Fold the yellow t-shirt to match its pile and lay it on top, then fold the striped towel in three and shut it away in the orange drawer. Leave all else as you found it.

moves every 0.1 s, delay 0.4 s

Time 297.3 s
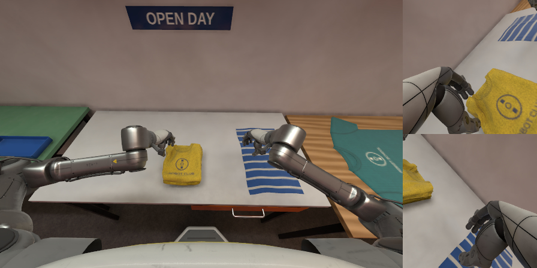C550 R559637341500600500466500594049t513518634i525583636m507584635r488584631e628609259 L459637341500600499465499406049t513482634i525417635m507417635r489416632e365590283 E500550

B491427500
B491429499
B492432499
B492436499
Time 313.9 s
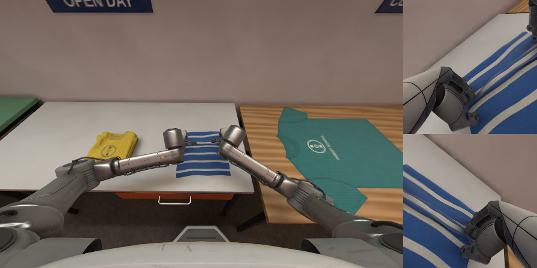C550 R531661366500600500500500600027t515529634i525572635m507573635r488573631e593627279 L475661362500600500500500400031t515473634i525426635m507426635r489425631e397610294 E500550

R500499485 L501499485e497501497
R500499485 L500500485
R500500485 L500500485
R500500486 L500500486
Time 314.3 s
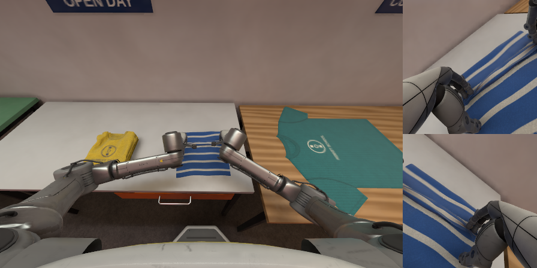C550 R531661361500600500500500600054t513516634i525586635m507586635r488587631e595627277 L475661357500600500500500400056t513485634i525413635m507413635r489412631e396612292 E500550

R500499488 L500499488
R500499492 L500499492
hold
hold
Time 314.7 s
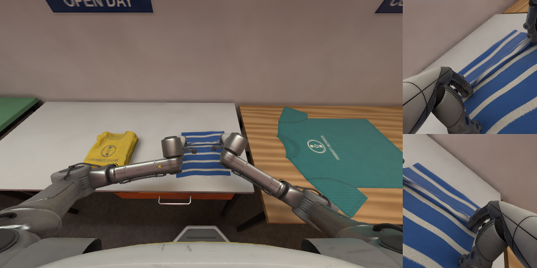C550 R531661355500600500500500600059t512513634i525588635m507588635r488589631e596629273 L475661351500600500500500400059t512487634i525412635m507411635r489411631e394613290 E500550

hold
hold
hold
R500499500
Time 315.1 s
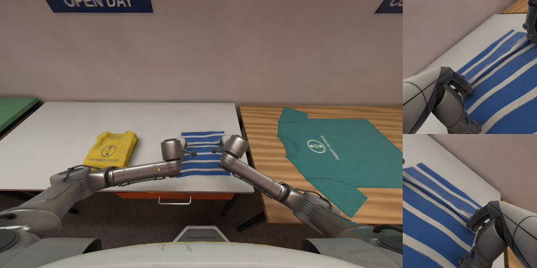C550 R531661353500600500500500600059t512513634i525588635m507588635r488589631e596630271 L476661349500600499500499400059t512487634i525412635m507411635r489411631e394613288 E500550

hold
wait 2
R500496500t500502500r500498500 L500495501t500498500r500502500
R500491501t501504500i500498500m500498500 L500491502t501496500i500502500m500502500
R500487504t501506500i500495500m500495500r500495500 L500487505t501495500i500505500m500505500r500505500
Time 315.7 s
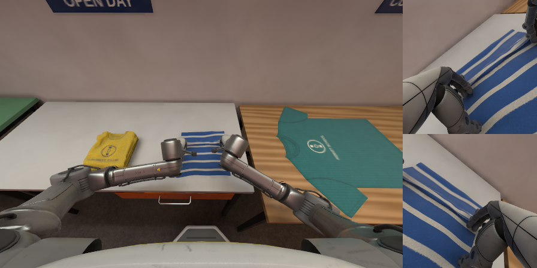C550 R531661353500600500500500600059t512513634i525588635m507588635r488589631e596630271 L476661349500600499500499400059t512487634i525412635m507411635r489411631e394613288 E500550

R500487507t501505500r500495500 L500487508501500501500t501495500r500505500
R500490512t501504500i500495500m500495500r500495500 L499490514t501496500i500505500m500505500r500505500
R500494517t501504500i500495500m500495500r500495500 L500494519t501496500i500505500m500505500r500505500e503491512
R500497521t501504500i500495500m500495500r500495500 L500496523t501496500i500505500m500505500r500505500e504490514
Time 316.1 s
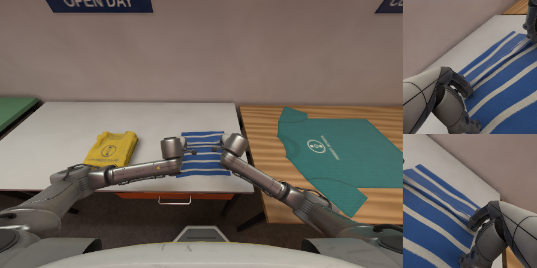C550 R531658354500600500500500600055t513516634i525587635m507588635r488588631e596629272 L475658350500600499500499400055t513484634i525412635m507412635r489413631e394613289 E500550

R500497524t501504500i500495500m500495500r500495500 L500497526t501496500i500505500m500505500r500505500
R500498524t501504500i500495500m500495500r500495500 L500498526t501496500i500505500m500505500r500505500
R500498524t501504500i500495500m500495500r500495500e496491518 L500498525t501496500i500505500m500505500r500505500
R500502523t501504500i500495500m500495500r500495500 L500502524t501496500i500505500m500505500r500504500
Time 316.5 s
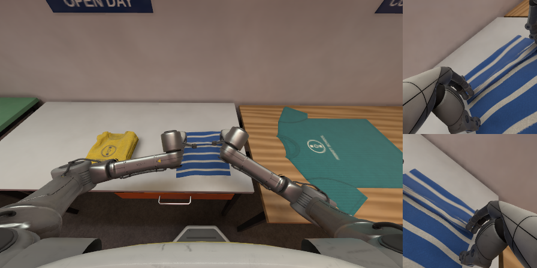C550 R531655360500600500500500600043t514521634i525581635m507581635r488581631e595628276 L475655356499600500500500400044t514479634i525419635m507419635r489419631e394610293 E500550

R500506521t501504500 L500506522t501496500i500504500m500504500r500503500
R500511514m500499500 L500511514t500496500i500502500m500501500
R500513506t501510497i500494498m500497499 L500513506t501488497i499506498m500503499
R500512501t500501500i500499500m500499500 L500512501t500499500i500501500m500501500
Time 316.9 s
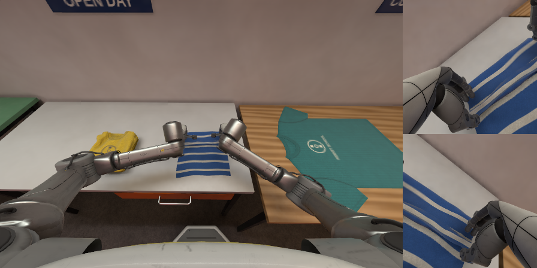C550 R531655370500600499500501600032t514526634i525574635m507575635r489575631e593624283 L475655368499600500500500400033t514474634i525425635m507425635r489426631e397607298 E500550

R500509499t500506498i500496499m500498499 L500509499i500499500
R500505498t499496502i500503501m500501501 L500505499
L500502499m500499500
Rt499496501
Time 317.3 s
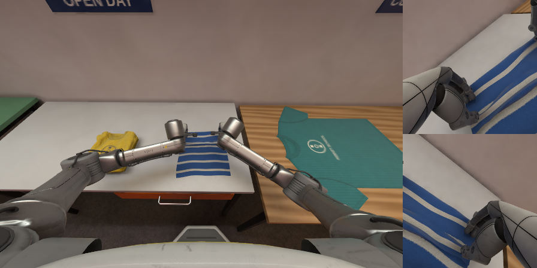C550 R531660376500600499500501600021t516533633i525569634m507571635r489572631e591623286 L475660373499600500500500400020t516466633i524431634m507429635r489428631e400607299 E500550

hold
hold
R500501499 L500500499e500497502
R500502499 L500502499
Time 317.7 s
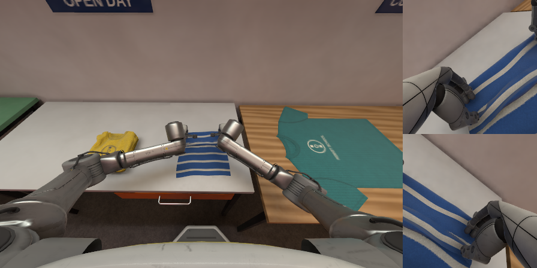C550 R531662376500600500500500600025t515530634i525571635m507572636r489572631e590624285 L475662373499600500500500400025t515470634i525428635m507428635r489428631e401609298 E500550

R500503499 L500503499
R500502500
L500501499
R500500499 L500500499
hold
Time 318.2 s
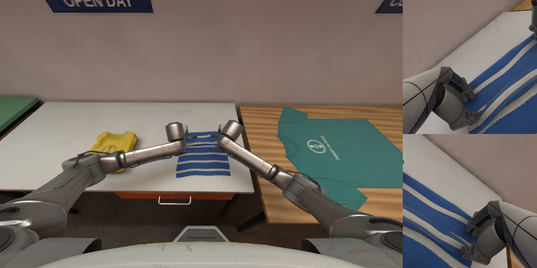C550 R531663376500600500500500600026t515529634i525572635m507572636r489572631e590624285 L475663373499600500500500400025t515470634i525428635m507428635r489428631e401608299 E500550

Rt500501500 Lt500501500
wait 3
Lt500501500
L500500500
hold
Rm499501499
hold
hold
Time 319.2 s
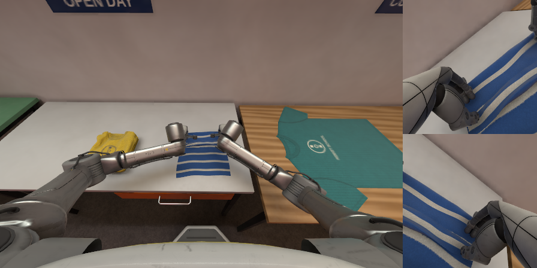C550 R531664376500600500500500600026t515529634i525572635m507571635r489572631e590625285 L475664373499600500500500400025t515470634i525428635m507428635r489428631e401609299 E500550

L500500499
R500501499t500498500i500503500m501502501r500502500 L500501499t499504500i500497500m500498500r500497500
R500501498t500497500 L500501498
R500501497i500503500r500502500 L500501496t499505501m500498500
R500501496t499494500i500506500m500505500r500504500 L500501495t499508501i500497500m500496500r500497500
R500501495t499495501i500504500m500504500r500502500 L500501495
R500501495t498491501i500507500m500507500r500505500 L500501495t498511500i500495500m500494500r500495500
R501501496i500504500m500505501r500502500 L500501495t499507500i500499500m500498500r500499500
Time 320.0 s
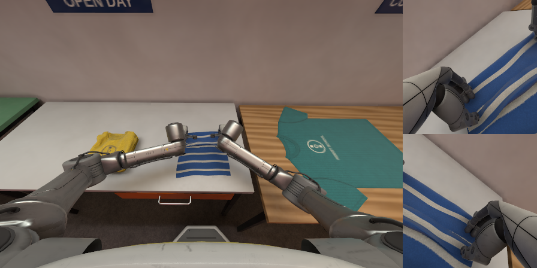C550 R531664376500600500500500600027t515529634i525573635m506573635r489573631e590625285 L475664374500600500500500400027t515471634i525427635m507427635r489426631e401609299 E500550

R501501496t498489500i500507500m500508501r500505500 L500501496t498510500i500496500m500496500r500496500
R501501495t499492500i500501500m500504501r500501500 L500501496r500498500
R500501495t498489499i500502500m500507500r500504500 L500501495t498510500i500494500m500494500r500494500
R500501495t499496500 L500501495t499507500i500497500m500497500r500498500
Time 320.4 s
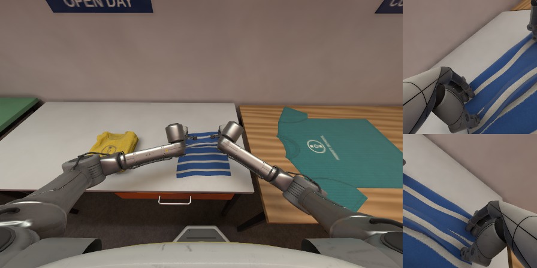C550 R530664375500600500500500600033t515527634i525577635m507576635r488577631e590625284 L475664372500600500501500400035t514475634i525424635m507424635r489423631e400609298 E500550

R500501495i500504500m499509500r500506500 L500501496t498509500i500495500m500495500r500495500
R501501496t500501500 L500501496t499507500r500498500
R501501496t500498500i500507500m499510500r500507500 L500501495t498510500i500493501m500492501r500494500
R500501496t500499500i500504500m500507501r500503500 L500501495t499507500i500495501m500495501r500497500
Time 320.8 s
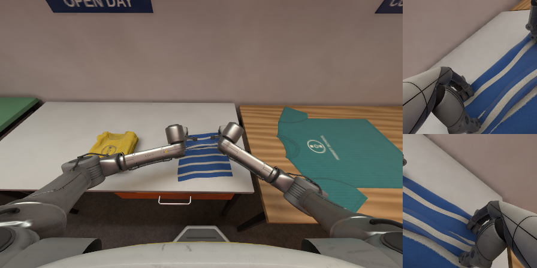C550 R531664373500600500500500600049t513517634i525583635m507582635r488581631e591626283 L475664371500600500501500400046t513482634i525420635m507420635r489419631e400610297 E500550

R500501496t499496500i500507500m500509501r500505500 L500501495t498510500i500492501m500492501r500495500
R500501496t499495500i500507500m500509501r500505500 L499501496t499509499i500490499m499490500r500494500
Li500490499m499490500
Ri500501500 L500501499m499492500
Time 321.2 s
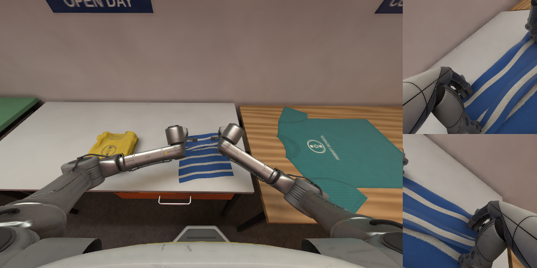C550 R531664372500600500500500600058t513514634i525588635m506590635r488587631e591626282 L476664369500600500501500400057t512488634i525414635m507414635r489414631e400610297 E500550

Ri500498500m500502501 Lt500493501i500504500m500502500r500502500
R501501499t500503500m500503500r500499500 Lt501480500i500513500m500508499r500506500
Rt501511499i500494500m500498500r500498500 Lt502470498i499518500m500511499
Rt501519498i500490500m500494500 L500501499t502473497i499514499m500510499r500504500
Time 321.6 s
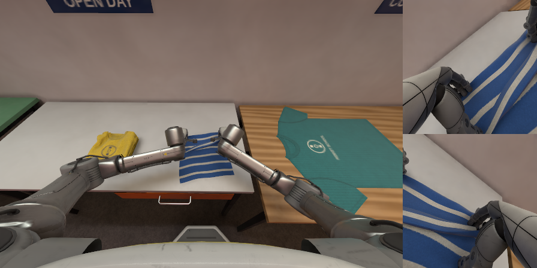C550 R530664371500600501500499600070t512510634i525595635m506597635r488593631e591627281 L475664368500600500501500400074t511497634i525405636m506407635r489408632e399611296 E500550

Rt499496500i500500501r500501500 Lt501484498i500510499m500510500r500505500
Ri500504500 Lt499496500i500507499m500509500r500508500
Ri500506500m500497501 Lt498502501m500507500r500510500
Ri500505500 Lt498503501i500502500m500505500r500511500
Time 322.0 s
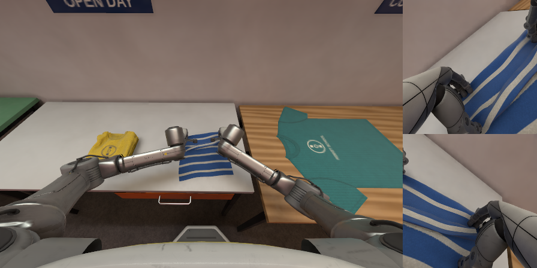C550 R531664371500600501500499600071t512510634i525594635m506599635r488594631e591627281 L476664368500600500501500400063t512489634i525410635m506409635r489410631e399610296 E500550

Rt500499500i500503500 Lt498504501i500501501m500503501r500509500
Ri500500499 Lt499505501r500506500
Ri500498500 Lm500502501r500504500
Lm500503500r500503500
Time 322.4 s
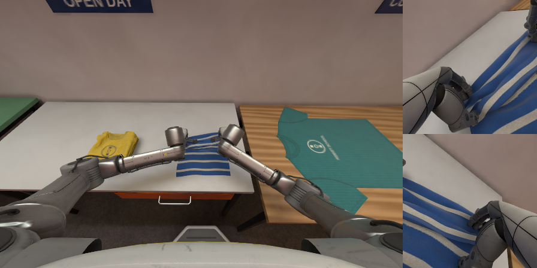C550 R531664371500600501500499600068t512509634i525593636m506594635r488594631e591627281 L475664368500600500501500400029t516469632i524424634m506422634r489419632e399611296 E500550

Li501500500
hold
Lr500501500
Lt499503501
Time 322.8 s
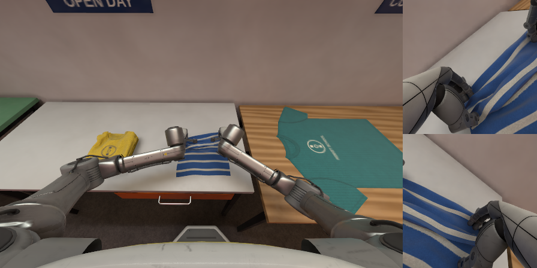C550 R531664371500600501500499600069t512508634i525594635m507593635r488594631e591627281 L475664368500600500501500400030t515472633i524425635m506425635r489428632e399611296 E500550

hold
hold
hold
Lr500501500
R500499499500500500500m500499500
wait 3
Rt500498500i500502500m500502500r500502500 L500502500
Rm500503500 L500502502m500499500r500497500
Rm500503500 L500502504t499503500i500497500m500496500r500492500
R500500500m500503500 L500502506t499503500i500496500m500494500r500490500
